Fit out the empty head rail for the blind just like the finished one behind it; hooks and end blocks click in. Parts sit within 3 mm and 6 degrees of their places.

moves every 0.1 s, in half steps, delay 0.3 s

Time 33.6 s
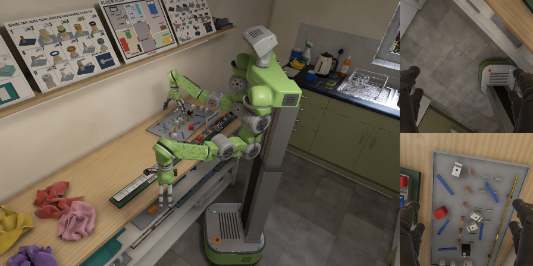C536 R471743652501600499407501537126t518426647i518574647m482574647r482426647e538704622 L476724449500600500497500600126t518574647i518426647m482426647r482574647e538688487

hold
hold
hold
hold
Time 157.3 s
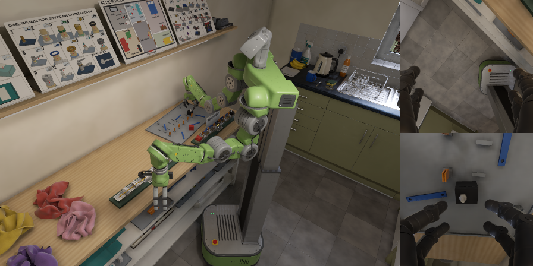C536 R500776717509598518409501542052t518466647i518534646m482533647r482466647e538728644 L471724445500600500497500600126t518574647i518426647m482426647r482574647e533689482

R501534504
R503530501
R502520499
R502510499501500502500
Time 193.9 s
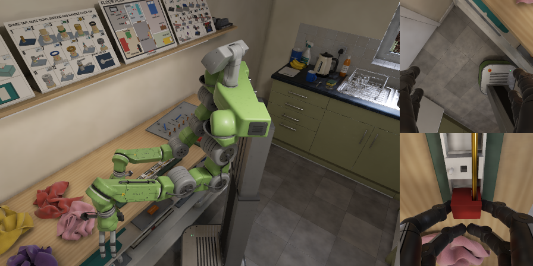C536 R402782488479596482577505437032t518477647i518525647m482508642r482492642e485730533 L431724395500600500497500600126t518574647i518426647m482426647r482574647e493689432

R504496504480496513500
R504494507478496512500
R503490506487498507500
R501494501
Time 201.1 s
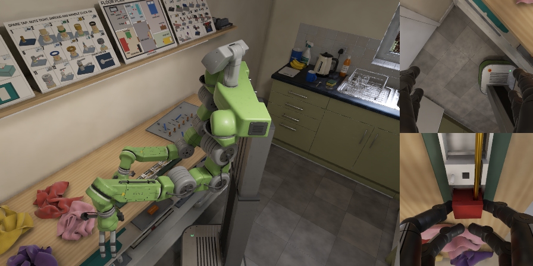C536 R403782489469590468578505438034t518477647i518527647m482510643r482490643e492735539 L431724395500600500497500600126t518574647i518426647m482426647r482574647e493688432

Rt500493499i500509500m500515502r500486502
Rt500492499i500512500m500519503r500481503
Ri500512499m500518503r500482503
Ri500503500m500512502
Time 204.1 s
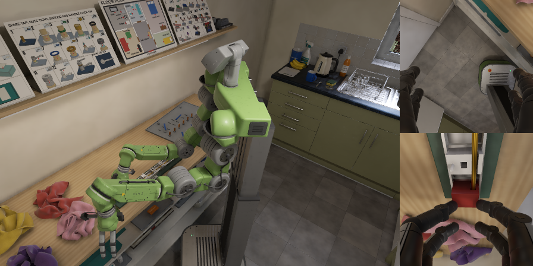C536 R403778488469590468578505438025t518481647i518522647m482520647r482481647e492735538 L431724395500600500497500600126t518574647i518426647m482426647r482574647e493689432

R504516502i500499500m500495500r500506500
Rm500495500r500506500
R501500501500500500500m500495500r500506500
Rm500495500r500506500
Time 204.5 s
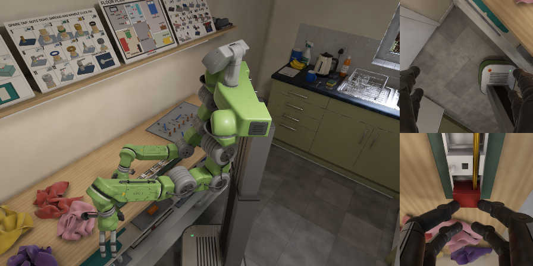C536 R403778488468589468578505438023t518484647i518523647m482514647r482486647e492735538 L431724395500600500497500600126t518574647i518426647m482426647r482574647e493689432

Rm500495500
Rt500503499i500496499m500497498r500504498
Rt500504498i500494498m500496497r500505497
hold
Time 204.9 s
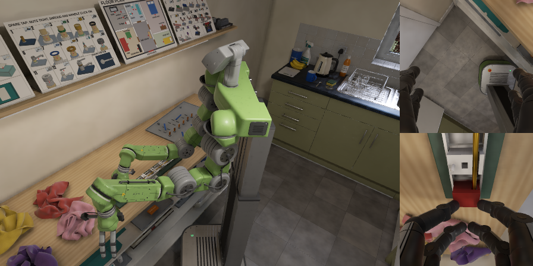C536 R403778488468589469578506438024t518483647i518523647m482509647r482493647e492735538 L431724395500600500497500600126t518574647i518426647m482426647r482574647e493689432

R504502502499500499500m500496498
Rt500502499i500497499m500500499r500500499
Rt500495500i500502500m500510501r500488500
Rt500489500i500507501m500520501r500478501
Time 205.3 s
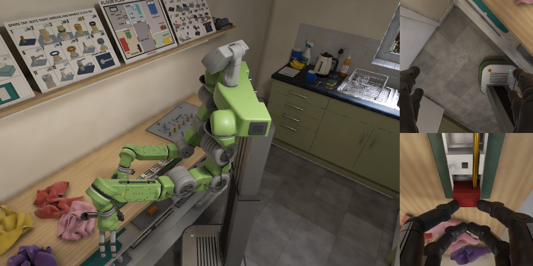C536 R403778488468589468578506438023t518483647i518522646m482508646r482495646e492735538 L431724395500600500497500600126t518574647i518426647m482426647r482574647e493689432

Rt500487500i500509501m500521501r500477501
R503500503t500487500i500509501
Rt500494500i500504500
Rt500499500
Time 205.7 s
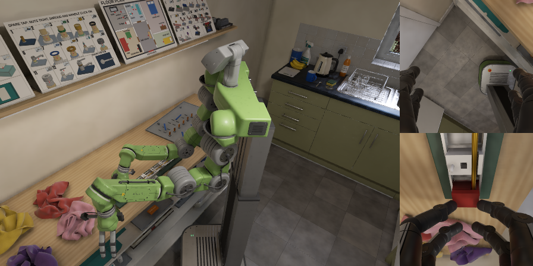C536 R403778488469590468578505438031t518477646i518524646m482519647r482482647e492735538 L431724395500600500497500600126t518574647i518426647m482426647r482574647e493689432

hold
R501494501
R503486503
R504476504
R505466509
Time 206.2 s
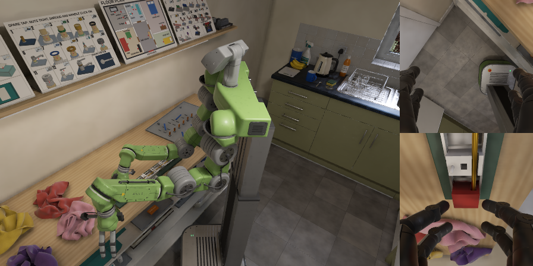C536 R403778488469589468578505438045t518469646i518530647m482530647r482470647e492735538 L431724395500600500497500600126t518574647i518426647m482426647r482574647e493688432

R509464524503496500500
R514468544507492499500
R522478572510488499500
R531492596511486498500
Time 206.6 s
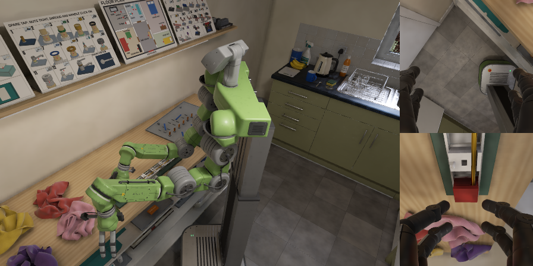C536 R403773489469589468578505438045t518470646i518530646m482530647r482470647e492734539 L431724395500600500497500600126t518574647i518426647m482426647r482574647e493689432

R536502611511484498500
R538506618514482498500
R536508619514480498500
R533508619513482496500
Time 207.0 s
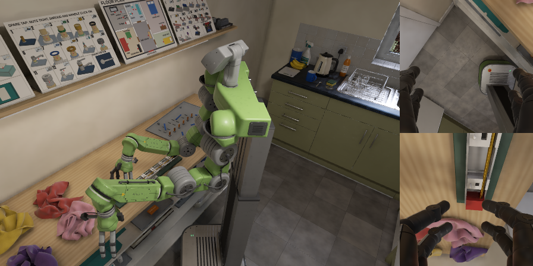C536 R407769500471591471582508443045t518470646i518530646m482530647r482470647e496735543 L431724395500600500497500600126t518574647i518426647m482426647r482574647e493688432

R532510620513482496500
R530512622513482496500
R529512620511484498500
R529510620511484498500
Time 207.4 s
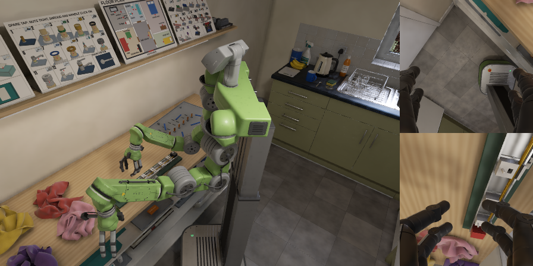C536 R415770525476594475589511456045t518470646i518530646m482530647r482470647e503737550 L431724395500600500497500600126t518574647i518426647m482426647r482574647e493688432

R532508620510484496500
R536506619510484496500
R540506618510486496500
R545508614512486495500
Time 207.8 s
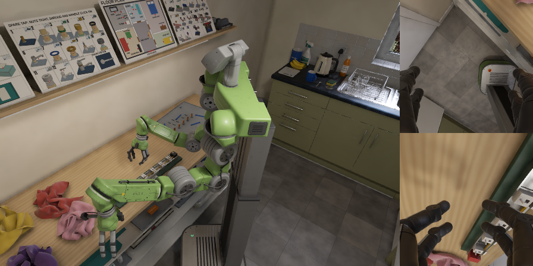C536 R422773554480596480594513470045t518470646i518530646m482530647r482470647e506737556 L431724395500600500497500600126t518574647i518426647m482426647r482574647e493688432

R551508611510486496500
R555508610510486496500
R563506607510486496500
R572506605509486495500
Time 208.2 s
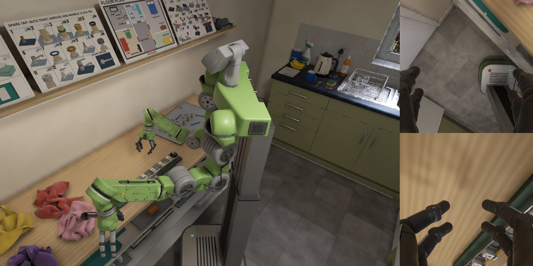C536 R430774578485598485597512481045t518470646i518530646m482530647r482470647e508735560 L431724395500600500497500600126t518574647i518426647m482426647r482574647e493689432

R577506598509486495500
R580506593509486495500
R584508591509484495500
R588510587509484495500
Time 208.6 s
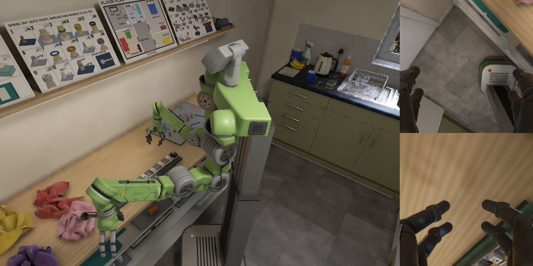C536 R442775599488599488599511491045t518470646i518530646m482530647r482470647e511733564 L431724395500600500497500600126t518574647i518426647m482426647r482574647e493689432

R591508585510484493500
R594506582510482493500
R590508577507482493500
R580510573507484493500
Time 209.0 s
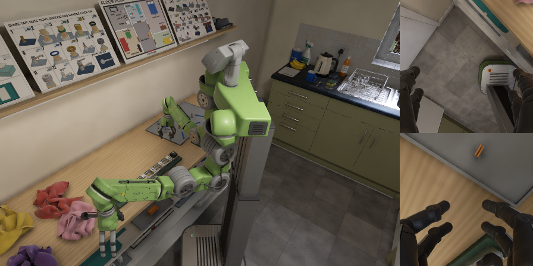C536 R459777618492599492600509502045t518470646i518530646m482530647r482470647e514732567 L431724395500600500497500600126t518574647i518426647m482426647r482574647e493689432

R564516558507486493500
R548520540506490495500
R530518524504494496500
R515512511
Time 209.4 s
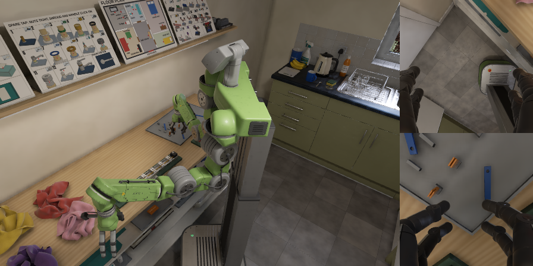C536 R480779637496600497599504516045t518470646i518530646m482530647r482470647e516730571 L431724395500600500497500600126t518574647i518426647m482426647r482574647e493689432

R507506502
hold
hold
hold
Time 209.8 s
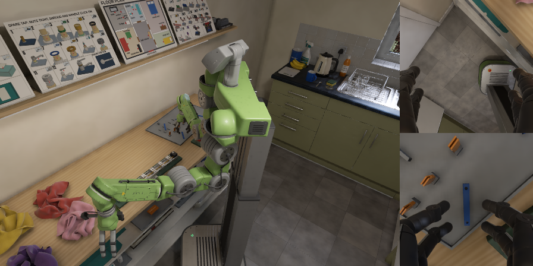C536 R487783643499600499598501521045t518470646i518530646m482530647r482470647e517731573 L431724395500600500497500600126t518574647i518426647m482426647r482574647e493689432

hold
hold
R501500499
hold
R501500499
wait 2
R501504499t500503500i500496500m500496500r500505500
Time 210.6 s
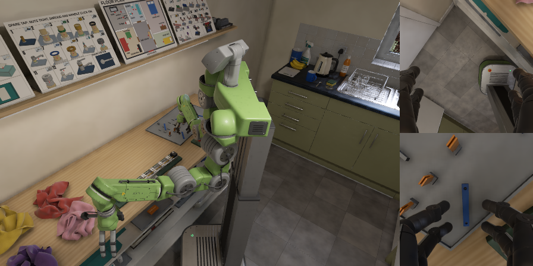C536 R487783643500600500598500521045t518470646i518530646m482530647r482470647e517731573 L431724395500600500497500600126t518574647i518426647m482426647r482574647e493689432

R501512499501500501500t500509500i500491500m500490500r500510500
R501520499t500512500i500488500m500488500r500512500
R501526499t500510500i500494500m500495500r500506500
R500526497t500505500i500495500m500494500r500505500
R500522497i500496499m500495499r500505499
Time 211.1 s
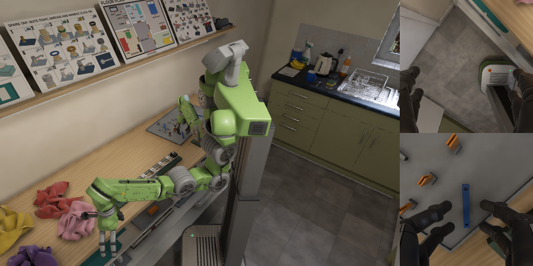C536 R487785643499600500598501521034t518475646i518525647m482525647r482476647e517731572 L431724395500600500497500600126t518574647i518426647m482426647r482574647e493689432

R501512501t500507498i500488497m500487496r500514496
R501506501t500501500i500498500m500498499r500503499
Rm500502501r500498501
Rt500496502
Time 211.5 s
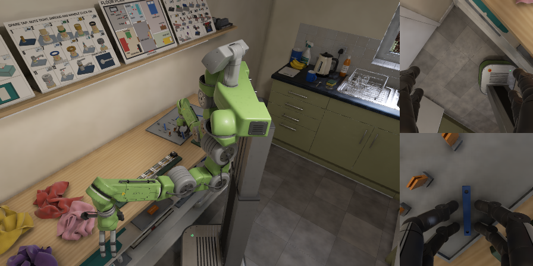C536 R486790642499600500598501521020t518482646i518518646m482517646r482483647e518733572 L431724395500600500497500600126t518574647i518426647m482426647r482574647e493689432

Ri500504501r500495501
Rt500497501i500503501r500496501
Rt500501501i500498501m500499501r500501501
Rt500505500i500496500m500496500r500504500
Ri500495500
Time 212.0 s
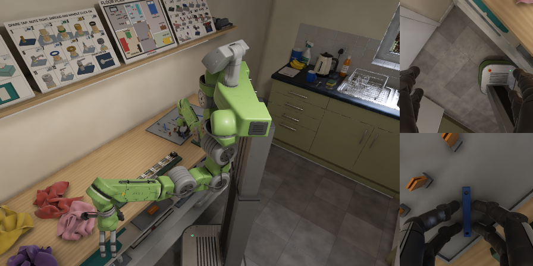C536 R486790643499600501598501521017t518484646i518517646m482516646r482485646e518733572 L431724395500600500497500600126t518574647i518426647m482426647r482574647e493689432

Rt500506500i500494500m500495500r500506500
Rt500505500i500495500m500495500r500505500
Rt500505500i500495500r500505500
Ri500499500m500495500r500505500
Rt500504498i500494498m500495498r500505498
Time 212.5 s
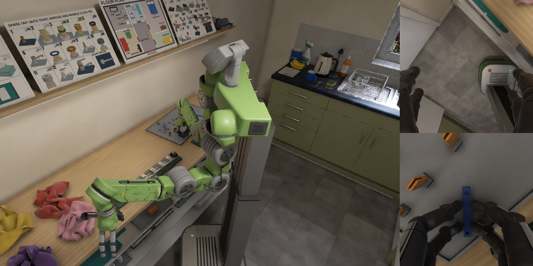C536 R486790643499600501598501521010t518488647i518514647m482513646r482487646e518733572 L431724395500600500497500600126t518574647i518426647m482426647r482574647e493689432

Rt500506497i500491496m500491496r500509496
R503504500i500490496
R504498499t500505498m500492496r500509496
R503490497t500504498i500491496m500492496r500509496
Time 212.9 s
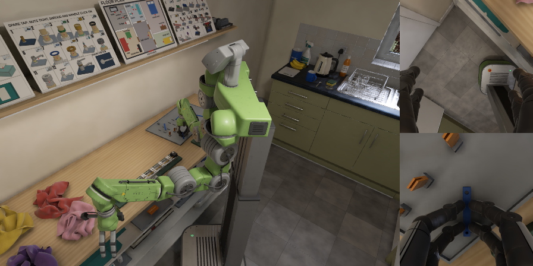C536 R486790643499600501598501521002t518492647i518510647m482510647r482491647e518733572 L431724395500600500497500600126t518574647i518426647m482426647r482574647e493689432

R499474496t500505498i500491496m500490496r500510496
R495460491500502500500t500506497i500489495m500489495r500511495
R480458478500508500500t500507497i500488495m500488495r500513494
R461464463500516500500t500508496i500487494m500487494r500514493
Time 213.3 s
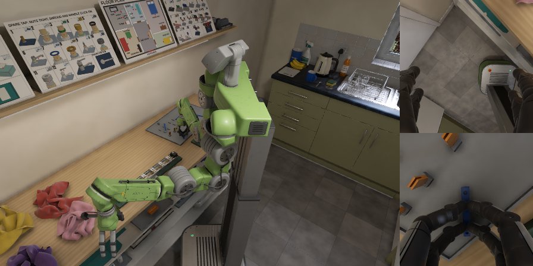C536 R486788642499600501598501521000t518495645i518507646m482508646r482492646e518733572 L431724395500600500497500600126t518574647i518426647m482426647r482574647e493689432

R440474444500522500500t500509496i500486493m500485493r500515493
R424482432499526501500t500510495i500485492m500484492r500517492
R415488423497526500500t500511495i500483492m500483492r500518491
R411490418497526500500t500511494i500483491m500482491
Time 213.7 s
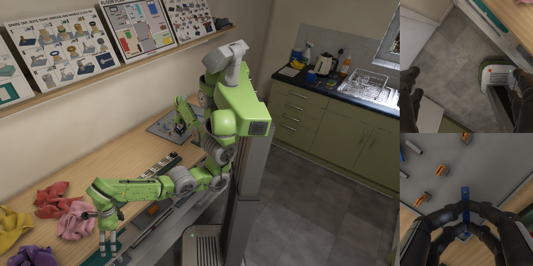C536 R480780637499600501599501513000t518495645i518507646m482507646r482492646e517731570 L431724395500600500497500600126t518574647i518426647m482426647r482574647e493689432

R412490416499526501500
R414488413499524501500
R422488406499522501500
R428488404499522501500
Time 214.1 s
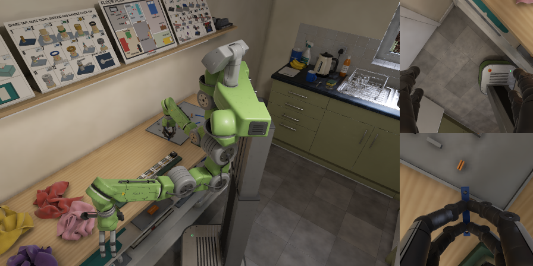C536 R461778620500600501600500493000t518495645i518507646m482507646r482492646e514732566 L431724395500600500497500600126t518574647i518426647m482426647r482574647e493689432

R433488398499522501500
R441488394499522501500
R448488390499522501500
R457490388499522501500
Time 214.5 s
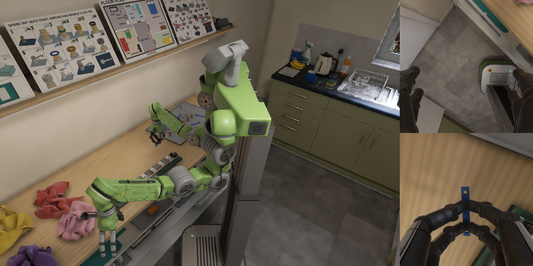C536 R444775600500600502597500477000t518495645i518507646m482507646r482493646e509732563 L431724395500600500497500600126t518574647i518426647m482426647r482574647e493689432

R471490386497522503500
R488490383497522503500
R506490383497524500500
R519488388497524500500
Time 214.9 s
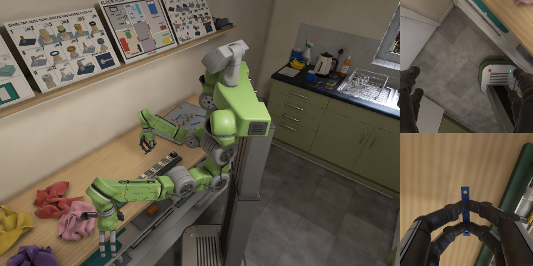C536 R433773576500600502592501461000t518495645i518507646m482507646r482493646e505733558 L431724395500600500497500600126t518574647i518426647m482426647r482574647e493689432

R527488402499522501500
R528490418497518500500
R521492446497514500500
R513496469497508500500
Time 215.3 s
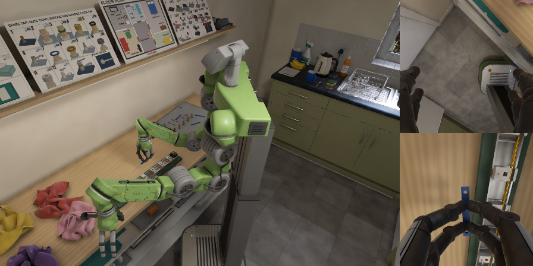C536 R434771551500600502584501445000t518495645i518507646m482507646r482492646e507734553 L431724395500600500497500600126t518574647i518426647m482426647r482574647e493689432

R508498488
hold
hold
hold
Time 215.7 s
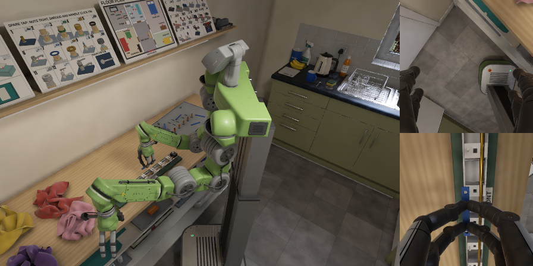C536 R438770540499600501579501438000t518495645i518507646m482507646r482492646e509734550 L431724395500600500497500600126t518574647i518426647m482426647r482574647e493689432

hold
B499499500
B494493500
B485482500
B475471500
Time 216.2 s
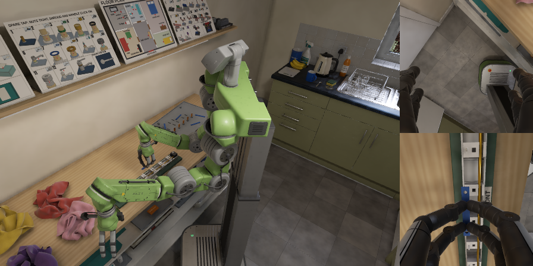C536 R438770540500600501579501438000t518495645i518507646m482507646r482492646e509734550 L431724395500600500497500600126t518574647i518426647m482426647r482574647e493689432

B468463500
B465460500
B467462500
B473469500
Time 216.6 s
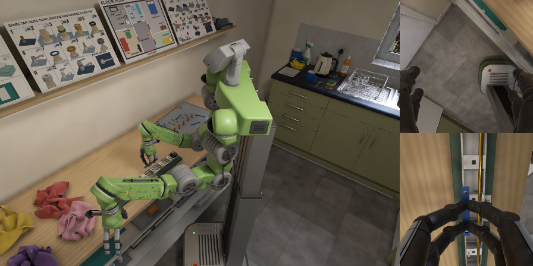C536 R441770543500600501579501439000t518495645i518507646m482507646r482492646e516734558 L434725398500600501497499600126t518574647i518426647m482426647r482574647e499688440

B482480500
hold
hold
R493502490
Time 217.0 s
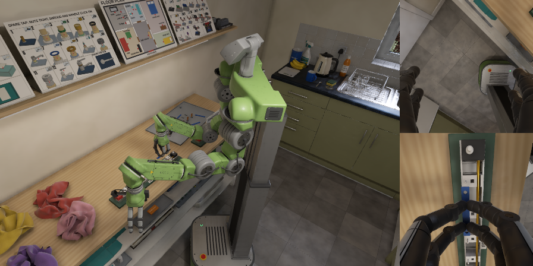C536 R459769565499600500579501438000t518495645i518507646m482507646r482492646e528734574 L452722420499600499497501600126t518574647i518426647m482426647r482574647e512689456

hold
hold
hold
hold
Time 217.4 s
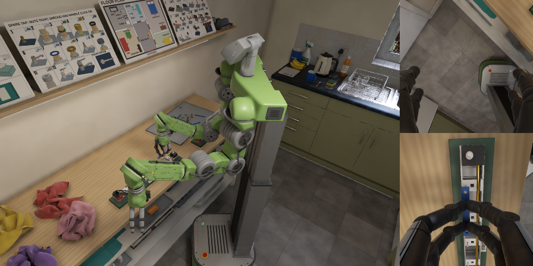C536 R459769565500600501579501438000t518495645i518507646m482507646r482492646e530734575 L452724420500600500497500600126t518574647i518426647m482426647r482574647e513689457

hold
hold
hold
R501504499
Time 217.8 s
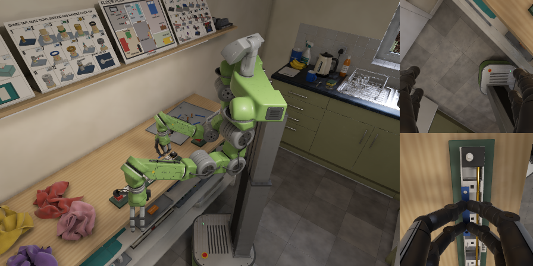C536 R459770565500600501579501438000t518495645i518507646m482507646r482492646e530734576 L452723420500600500497500600126t518574647i518426647m482426647r482574647e514688458

R504510502
R506516503
R506520503e504506499
R501522501e506504500
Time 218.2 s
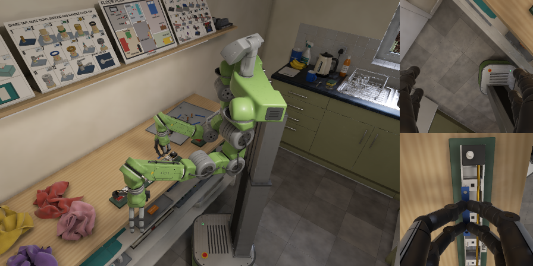C536 R458770565500600501579501438000t518495645i518507646m482507646r482492646e530734576 L451724420500600500497500600126t518574647i518426647m482426647r482574647e513689457

R500520500
R501514499
R501508499
hold
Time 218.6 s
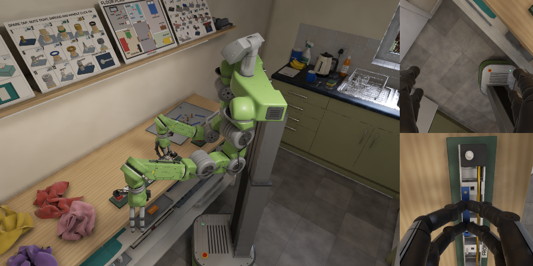C536 R459774565500600501579501439000t518495645i518507646m482507646r482492646e531736576 L452724420500600500497500600126t518574647i518426647m482426647r482574647e513688457

hold
hold
hold
hold
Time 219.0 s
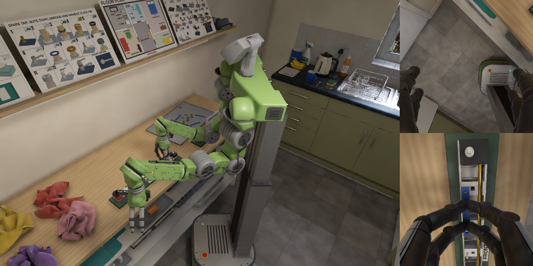C536 R459777565500600501579501438000t518495645i518507646m482507646r482492646e532737576 L451724420500600500497500600126t518574647i518426647m482426647r482574647e513689457

R501500504
hold
hold
hold
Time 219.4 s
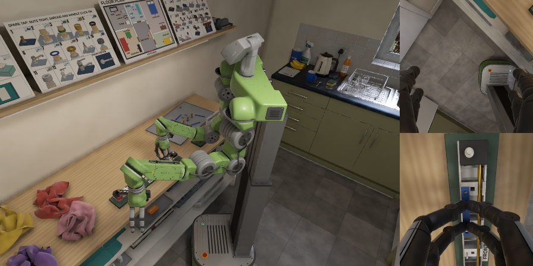C536 R459777565500600501579501438000t518495645i518507646m482507646r482492646e532737576 L452724420500600500497500600126t518574647i518426647m482426647r482574647e513689457

R504498502
R504496502500500503500
hold
R501502501
R501506501500502500500
R501506501
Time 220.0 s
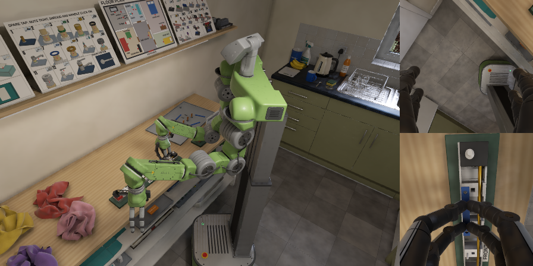C536 R459776565499600501579501438000t518495645i518507646m482507646r482492646e532737576 L452724420500600500497500600126t518574647i518426647m482426647r482574647e513689457

R504508502
R504508502
R503508503
R501506501
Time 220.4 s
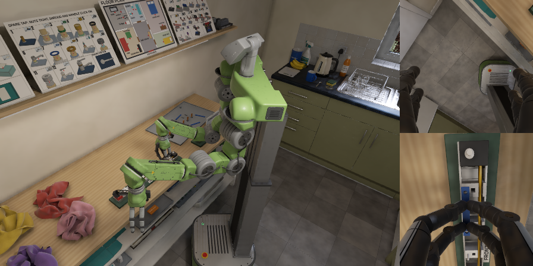C536 R459777565499600501578502438000t518495645i518507646m482507646r482492646e533737576 L452724420500600500497500600126t518574647i518426647m482426647r482574647e513689457

R501506501
hold
hold
hold
